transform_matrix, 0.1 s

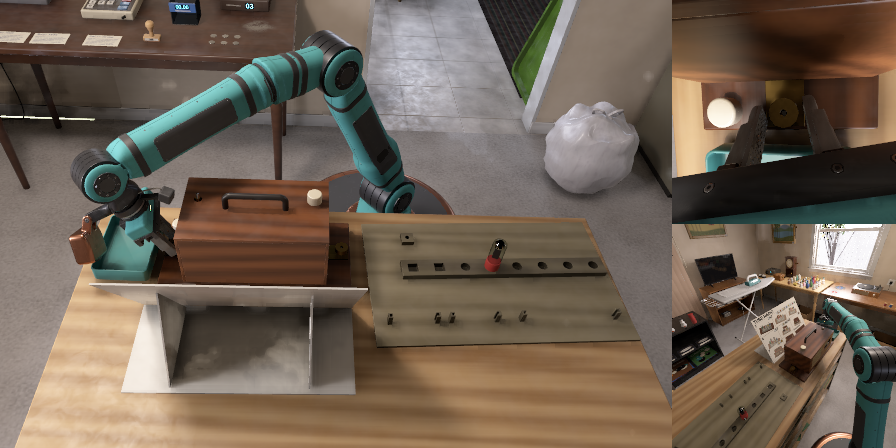R 501 -579 44, -4 45 -89, 100 9 0, 37. Camera 1329 -367 954, -68 11 -72, 11 99 5
matrix: -0.078 0.996 -0.039 0.501 0.891 0.087 0.445 -0.579 0.447 0.000 -0.895 0.044; gripper: 0.037

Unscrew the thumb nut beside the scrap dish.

matrix: 0.517 0.814 0.266 0.499 0.725 -0.581 0.369 -0.578 0.455 0.002 -0.891 0.045
